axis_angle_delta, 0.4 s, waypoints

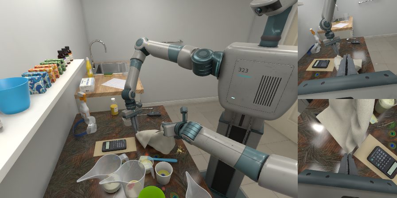R 229 -567 833, 7 25 -97, 97 -26 0, 4. L 266 -340 1007, -51 -72 -47, -81 59 -3, 4. Camera 862 -38 1508, -73 -50 -46, -56 83 0

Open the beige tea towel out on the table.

right position: 0.0 0.0 0.0; gripper: 0.5
left position: -3.6 -6.6 -9.5; rotation: 0.43 -0.68 0.60 3.2; gripper: 0.0
